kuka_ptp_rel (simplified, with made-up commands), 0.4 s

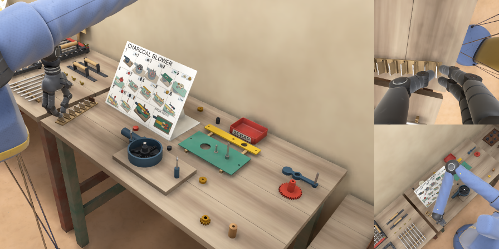R joints 100 -12 -115 118 -62 -4 18, 400 228 61, 0 0 -100, -94 -33 0, 8, tips 0 -16 177, 15 15 178, -15 14 178. Torso joints 760. Base. Camera -59 -1086 889, 55 62 -56, 76 -65 4

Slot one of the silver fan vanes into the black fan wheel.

PTP_REL {A1 -0.79, A2 -0.16, A3 -0.77, A4 -0.48, A5 0.26, A6 -0.74, A7 -0.41}
GRIP(8.2)
